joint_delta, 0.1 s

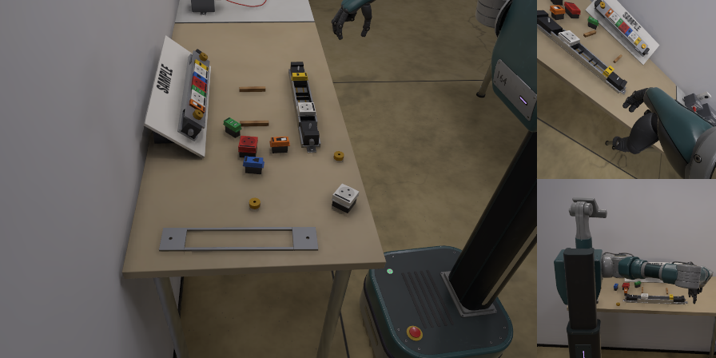R joints 79 130 -99 105 -64 40 141, 226 -574 123, -1 1 -100, 100 0 -1, 60, tips 15 10 124, 24 84 125, 6 84 125, -10 40 66, -22 40 59. Torso joints 641. Base. Camera 670 647 744, -11 -70 -70, -99 14 2

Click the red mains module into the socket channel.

R506445502538475498502500t500500500i500500500m500500500r500500500l500500499 B500500500
